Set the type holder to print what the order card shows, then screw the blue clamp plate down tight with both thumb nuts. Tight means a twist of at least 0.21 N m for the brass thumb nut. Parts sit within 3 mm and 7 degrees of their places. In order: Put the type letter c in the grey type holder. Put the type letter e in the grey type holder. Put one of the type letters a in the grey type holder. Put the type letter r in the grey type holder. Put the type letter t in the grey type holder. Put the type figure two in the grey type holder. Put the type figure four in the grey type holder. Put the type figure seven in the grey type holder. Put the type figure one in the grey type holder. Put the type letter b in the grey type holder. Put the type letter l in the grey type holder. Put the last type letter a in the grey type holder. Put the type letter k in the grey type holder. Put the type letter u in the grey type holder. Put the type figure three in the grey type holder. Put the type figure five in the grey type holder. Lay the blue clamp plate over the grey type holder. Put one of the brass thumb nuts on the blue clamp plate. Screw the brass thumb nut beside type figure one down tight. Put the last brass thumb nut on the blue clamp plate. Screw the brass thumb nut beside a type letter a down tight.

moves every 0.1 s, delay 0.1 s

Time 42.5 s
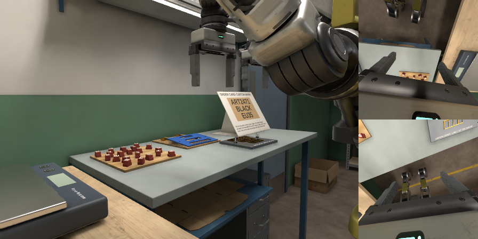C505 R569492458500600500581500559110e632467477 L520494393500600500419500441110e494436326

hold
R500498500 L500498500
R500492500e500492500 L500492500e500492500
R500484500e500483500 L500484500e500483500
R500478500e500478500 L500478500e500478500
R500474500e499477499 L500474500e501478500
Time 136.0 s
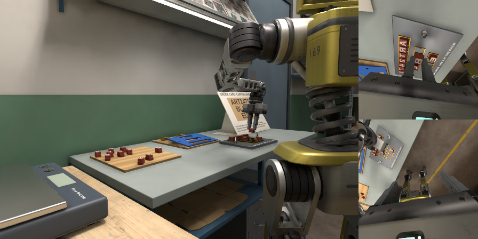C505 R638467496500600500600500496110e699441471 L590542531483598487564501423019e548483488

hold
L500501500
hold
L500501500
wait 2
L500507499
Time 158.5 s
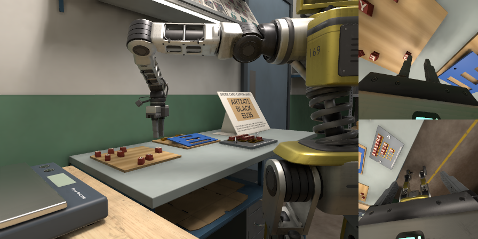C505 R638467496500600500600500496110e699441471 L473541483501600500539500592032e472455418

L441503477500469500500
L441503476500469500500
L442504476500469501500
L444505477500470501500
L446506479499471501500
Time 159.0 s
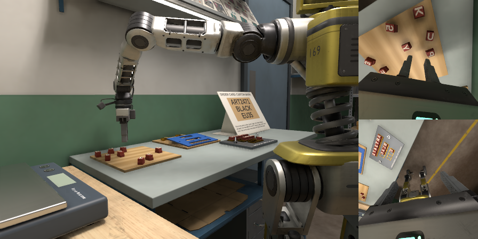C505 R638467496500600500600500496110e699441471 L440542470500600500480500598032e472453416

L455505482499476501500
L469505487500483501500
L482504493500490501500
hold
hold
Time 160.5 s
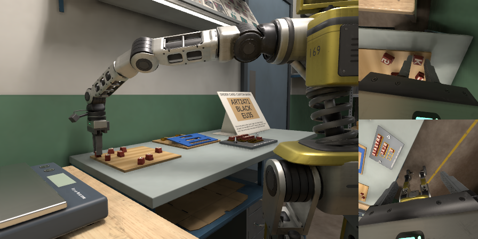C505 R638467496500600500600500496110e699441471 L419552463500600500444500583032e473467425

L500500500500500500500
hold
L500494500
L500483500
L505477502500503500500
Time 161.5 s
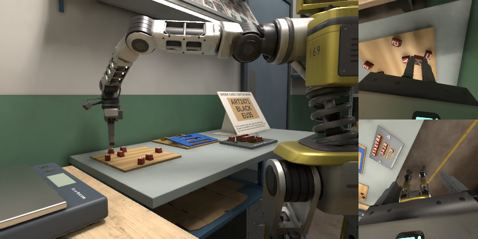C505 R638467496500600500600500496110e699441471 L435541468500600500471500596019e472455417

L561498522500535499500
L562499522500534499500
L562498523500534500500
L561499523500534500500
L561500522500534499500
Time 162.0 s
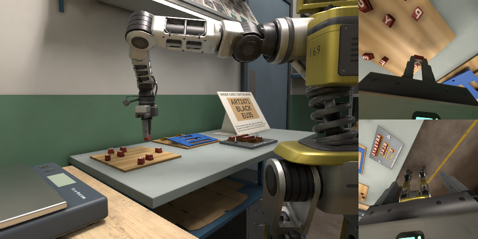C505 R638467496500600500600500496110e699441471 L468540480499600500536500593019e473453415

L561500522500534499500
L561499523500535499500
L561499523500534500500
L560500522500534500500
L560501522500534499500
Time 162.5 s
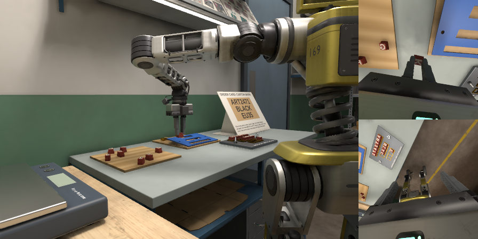C505 R638467496500600500600500496110e699441471 L502539492500600500585500552019e473465426

L561501522500534499500
L561501523501534500500e522530545
L561501523501534500500
L561501522500534500500
L561502522500534500500
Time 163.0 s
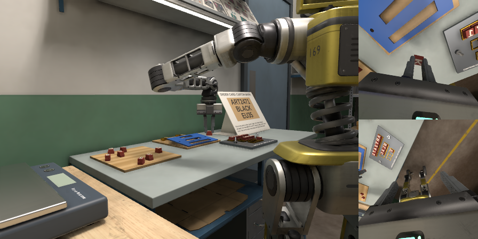C505 R638467496500600500600500496110e699441471 L535540504500600500599500489019e483483449

L561502522500534500500
L559502521500533499500
L556502520501532499500
L546503517501526500500
L533503512501518500500
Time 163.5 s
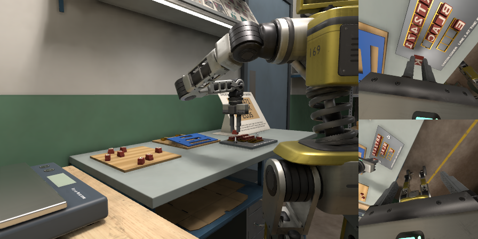C505 R638467496500600500600500496110e699441471 L567541515500600500574500433019e506491472

L518502507500510499500
L506501503500504499500
hold
hold
L500508500500500500500
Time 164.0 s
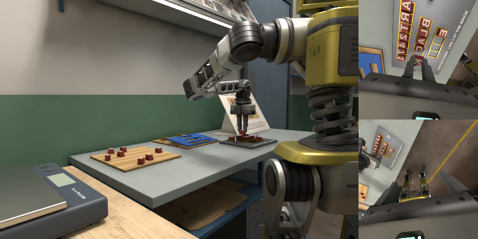C505 R638467496500600500600500496110e699441471 L574542517500600500564500424019e515491476

L500516501
L500518501500500501500
L500515501
L500512500
L500509500
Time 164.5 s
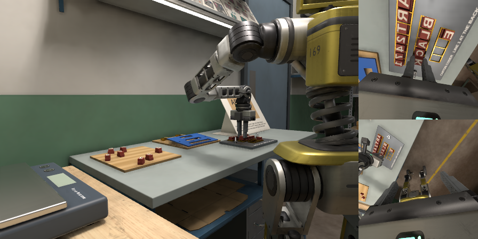C505 R638467496500600500600500496110e699441471 L574550518500600500564500423019e516493476

L500505500
hold
hold
L500501500500500500515
L500501500500500500513
hold
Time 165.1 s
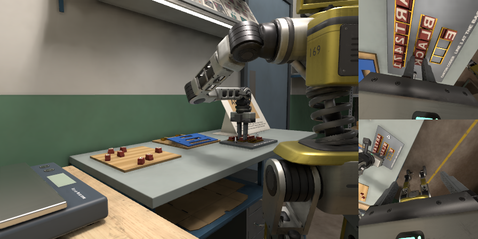C505 R638467496500600500600500496110e699441471 L574551518500600500564500423019e516494475

hold
L500494500
L500484500
L494480499500499500500
L484485495500497500500
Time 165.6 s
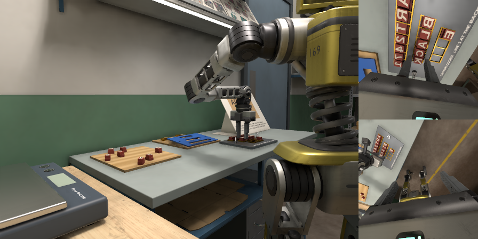C505 R638467496500600500600500496110e699441471 L574548518500600500564500423032e516493476

L470491490501493500500
L454492486502489500500
L442493482502486500500
L438495481502485501500
L438496481502486501500
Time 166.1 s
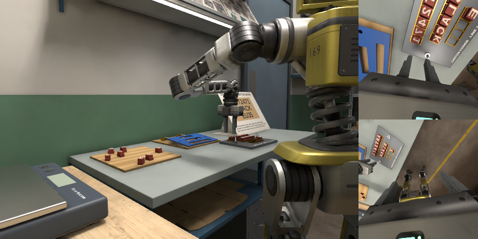C505 R638467496500600500600500496110e699441471 L554542512499600503576502435032e498489466

L438496481502486500500
L437497480502485500500
L437498480503485500500
L438498481503486500500
L438499481502486500500
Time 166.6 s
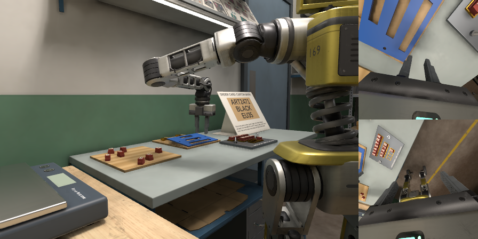C505 R638467496500600500600500496110e699441471 L520540502498600508591505458032e478477440

L437500481503486499500
L437500481503485499500
L437500480503485499500
L437501481503486500500
L437502481503486500500e501483479
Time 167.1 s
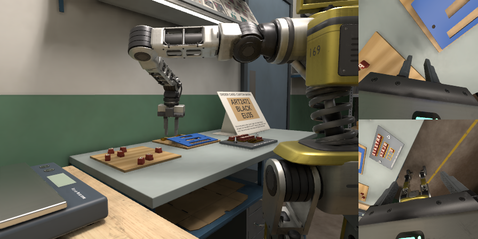C505 R638467496500600500600500496110e699441471 L485540491497599512599505485032e472458420

L437503481503485499500
L438503481503485498500
L438504480503486499500
L439505481503487499500
L441506482503487499500
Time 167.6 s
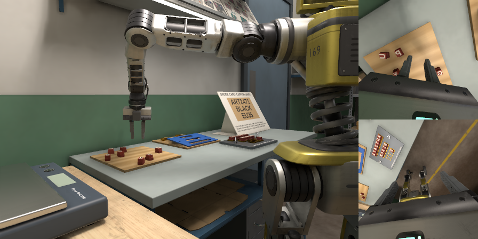C505 R638467496500600500600500496110e699441471 L451542481495598517599503513032e473452412

L452506485503489499500
L467505489502492500500
L482504494501496500500
L493502498500498500500
hold
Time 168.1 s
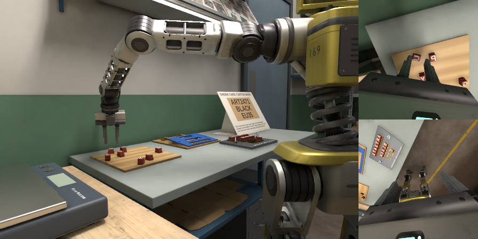C505 R638467496500600500600500496110e699441471 L428544474494598520595500530032e472456415

hold
L500500500
L500504500
L500512501
L500517501
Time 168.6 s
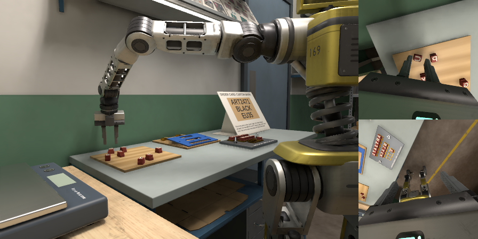C505 R638467496500600500600500496110e699441471 L428545474494598520595500530032e472456415

L500515500
L500510500
L500505500
L500502500500500500478
hold
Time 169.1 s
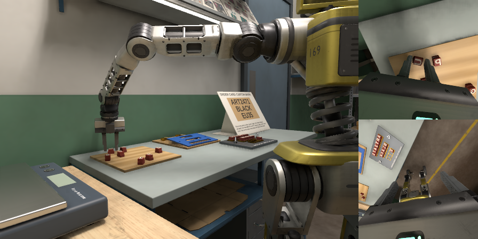C505 R638467496500600500600500496110e699441471 L428552475494598520595500530032e472459418

hold
hold
L500494500
L500483500
L506477502500501500500
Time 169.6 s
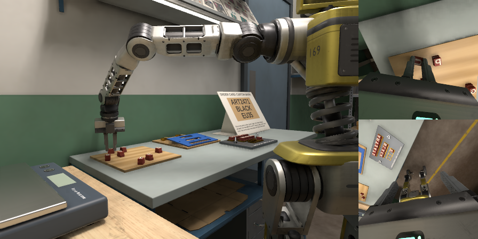C505 R638467496500600500600500496110e699441471 L428551475494598520595500530019e472459418

L516480504499503500500
L532485509499506500500
L548489514499510500500
L559492516499512500500e502491490
L563495517499513499500
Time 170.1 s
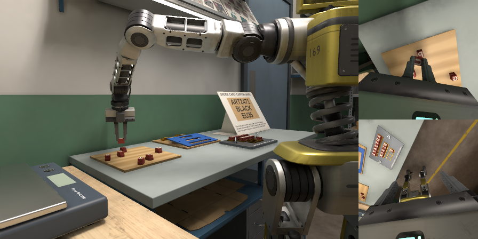C505 R638467496500600500600500496110e699441471 L441541478495598519598501521019e473451412

L564498518499514499500
L565500517498514499500
L565499518499513499500
L564499518499513499500
L564500517499514499500
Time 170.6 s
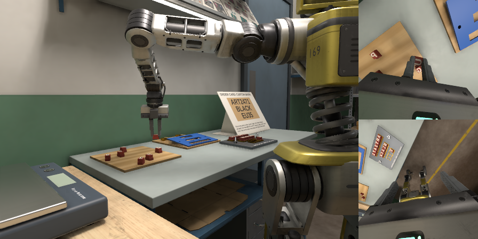C505 R638467496500600500600500496110e699441471 L477540487500598518600501496019e473452414

L565500517500514500500
L565500518500513500500
L564500518500513499500
L564500518500513499500
L565500517500513499500e515534543
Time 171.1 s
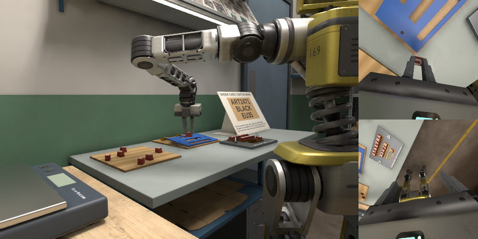C505 R638467496500600500600500496110e699441471 L512540496505599516596500471019e473467428

L565501517500514499500e520530546
L564501518501514499500
L564502517501513499500
L564502517501513500500
L565501517501514500500
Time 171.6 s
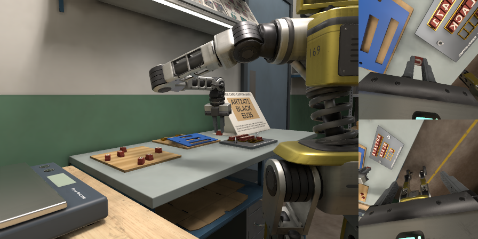C505 R638467496500600500600500496110e699441471 L547540506510598515585499448019e486485452

L565502517501514499500
L563503517501513499500
L560502516502512499500
L549502513502510499500
L534503509501507499500
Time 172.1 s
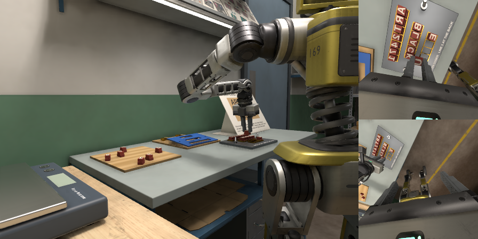C505 R638467496500600500600500496110e699441471 L582541515514598513569500428019e511493473

L519502506501504499500
L507501502
hold
hold
hold
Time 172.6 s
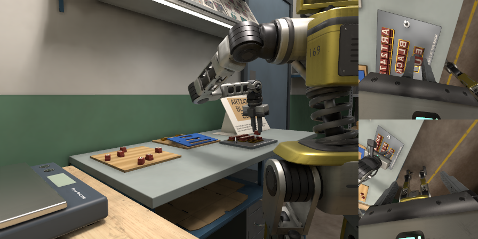C505 R638467496500600500600500496110e699441471 L592542517516598514564500423019e519494477

L500508501
L500515501
L500516500499499500500
L500514500
L500511500500500500500
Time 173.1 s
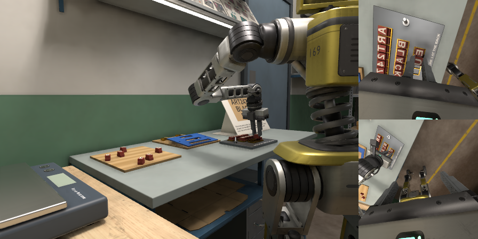C505 R638467496500600500600500496110e699441471 L592547517516598513565500424019e520496476

L500508500
L500504500
hold
hold
L500501500500500500514
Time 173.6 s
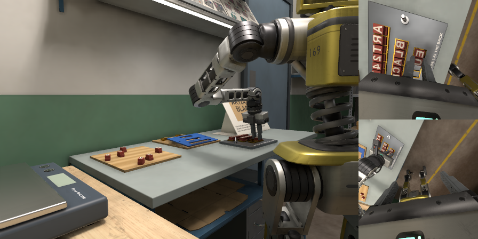C505 R638467496500600500600500496110e699441471 L592551517516598513565500424019e520497476

L500501500500500500513
hold
hold
L500494500
L500484500
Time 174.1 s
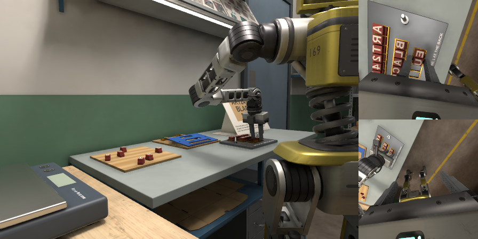C505 R638467496500600500600500496110e699441471 L592551517516598513565500424032e520497476

L495481497500501500500
L486486492500502500500
L473491483499505500500
L460493473499508500500
L451494467500510501500
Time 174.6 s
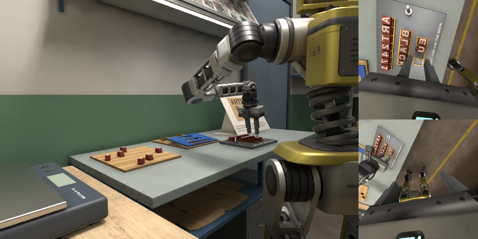C505 R638467496500600500600500496110e699441471 L584543512516598512560500420032e513494474

L447495465500510501500
L446496464499510500500
L446497464499511500500
L446497464499511501500
L446498464499511501500
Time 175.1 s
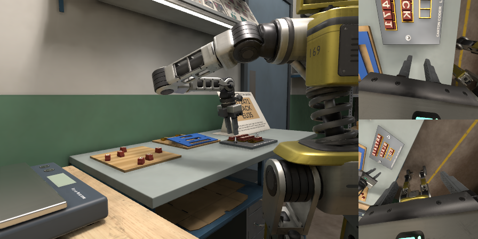C505 R638467496500600500600500496110e699441471 L554540493518598509544501410032e486485452

L446499464499510500500
L446499464499510500500
L446499465499511500500
L445500465499511500500
L445501464500510500500e504455453
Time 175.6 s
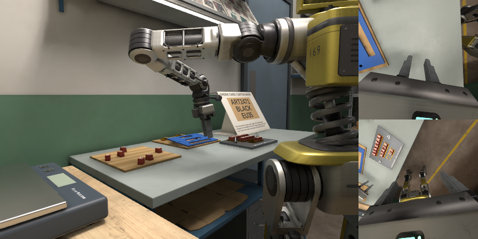C505 R638467496500600500600500496110e699441471 L525540474519598504525500403032e472462422

L445501464500510500500
L446502465500511500500
L446503464499511500500
L446503464500511500500
L445504464500511500500e509491478
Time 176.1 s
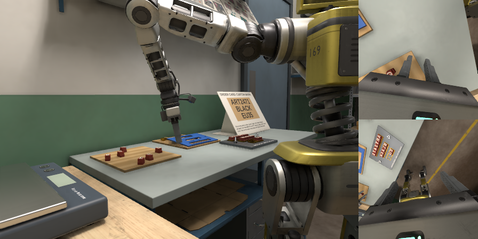C505 R638467496500600500600500496110e699441471 L495541454520598500506499400032e476441401

L447505465500511500500
L450506467500511499500
L459506472499509499500
L471506481499506500500
L484505489500504501500
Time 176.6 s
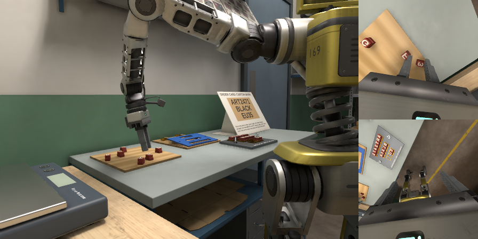C505 R638467496500600500600500496110e699441471 L469544437521598497489500401032e479439393

L494502496
hold
hold
hold
L500508500
L500516500500500499500
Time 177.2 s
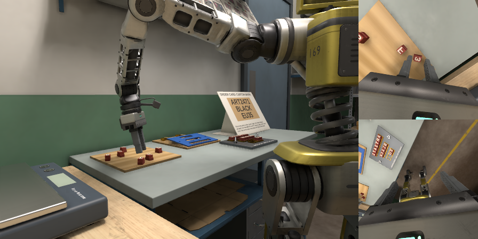C505 R638467496500600500600500496110e699441471 L466544436520598497486500401032e479440392

L500517501
L499514501
L500508500
L500503499500500500478
L500500499
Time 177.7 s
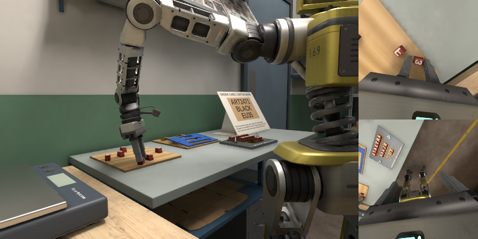C505 R638467496500600500600500496110e699441471 L466552436521598497486500401032e477444396

hold
hold
L500498500
L500489500
L501480501
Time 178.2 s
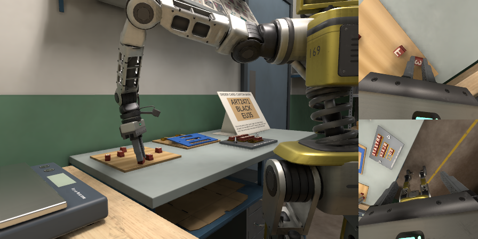C505 R638467496500600500600500496110e699441471 L466551436521598497486500401019e477444396

L509478506500498500500
L519482512500496500500e505491494
L532487521500494501500e503493498
L544490529500491501500
L550493533500490500500
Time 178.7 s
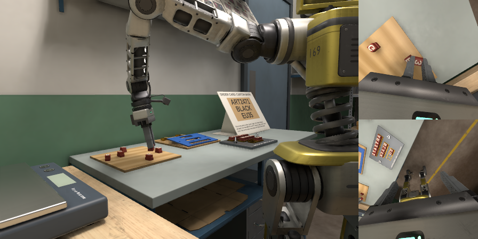C505 R638467496500600500600500496110e699441471 L476541443520598498493500400019e480438392

L552496535500490500500
L553498535500489500500
L553499534500489500500
L553499534500489500500
L552499534500489500500
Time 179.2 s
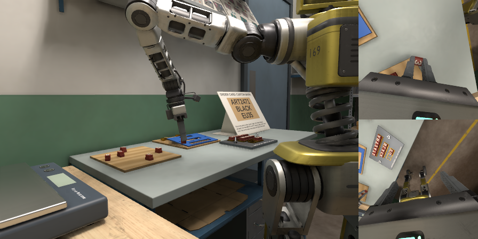C505 R638467496500600500600500496110e699441471 L505539461519598502513499401019e476442404

L552500534500489500500
L552500535501489500500
L552499535501489500500
L552500535500489500500e510550553
L553501535500489500500e518547556
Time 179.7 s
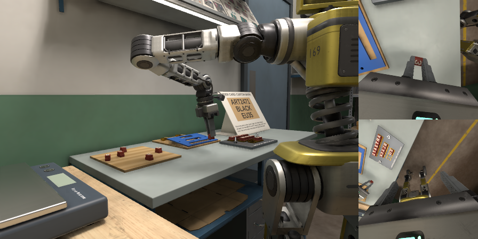C505 R638467496500600500600500496110e699441471 L534539480518598506532500405019e473465425

L553501534501489500500
L553501533501489499500
L553501534501489499500
L553501534500490499500
L552502534500490499500
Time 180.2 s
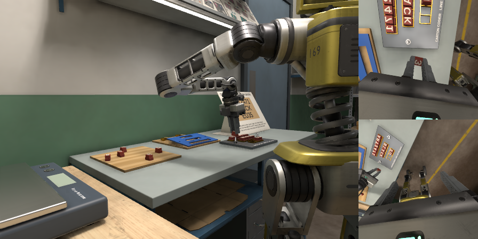C505 R638467496500600500600500496110e699441471 L563540498517598510551500414019e489488455

L550503532501490500500
L546503529501491500500
L535502522501493499500
L522503514501496499500
L510502507
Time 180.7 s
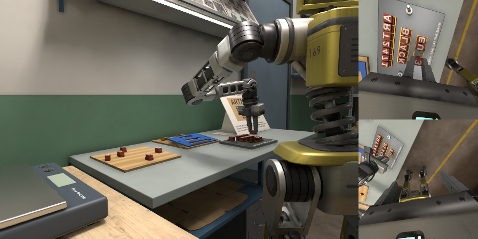C505 R638467496500600500600500496110e699441471 L587541513516598513564500423019e513495473

hold
hold
hold
L500508500
L500516500
L500518500
